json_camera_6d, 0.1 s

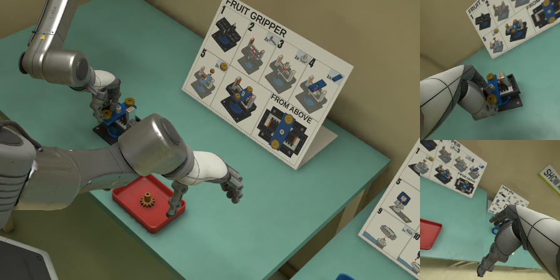R -20 110 1132, -9 70 70, 89 -27 38, 104, tips 9 -10 133, 25 112 135, 7 113 135, -11 113 131. L -257 -69 1504, -8 71 70, -48 59 -65, 16, tips 15 -28 134, 16 -74 135, 7 -47 80, -11 -43 71. Base. Camera 1132, 9 -70 -70
{"right": {"position": [-0.020, 0.110, 1.132], "rotation": [-0.454, -0.658, 0.601, 0.886, -0.266, 0.379], "gripper": 0.104, "thumb": [0.009, -0.010, 0.133], "index": [0.025, 0.112, 0.135], "middle": [0.007, 0.113, 0.135], "ring": [-0.011, 0.113, 0.131]}, "left": {"position": [-0.257, -0.069, 1.504], "rotation": [0.871, 0.396, -0.292, -0.484, 0.588, -0.648], "gripper": 0.016, "thumb": [0.015, -0.028, 0.134], "index": [0.016, -0.074, 0.135], "middle": [0.007, -0.047, 0.080], "ring": [-0.011, -0.043, 0.071]}, "base": [0.000, 0.000, 0.000]}

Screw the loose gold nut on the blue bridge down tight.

{"right": {"position": [-0.019, 0.110, 1.132], "rotation": [-0.454, -0.659, 0.600, 0.886, -0.266, 0.379], "gripper": 0.104, "thumb": [0.009, -0.010, 0.133], "index": [0.025, 0.112, 0.135], "middle": [0.007, 0.113, 0.135], "ring": [-0.011, 0.113, 0.131]}, "left": {"position": [-0.257, -0.068, 1.504], "rotation": [0.867, 0.401, -0.297, -0.491, 0.584, -0.647], "gripper": 0.010, "thumb": [0.016, -0.032, 0.134], "index": [0.016, -0.069, 0.135], "middle": [0.007, -0.047, 0.080], "ring": [-0.011, -0.043, 0.071]}, "base": [0.000, 0.000, 0.000]}
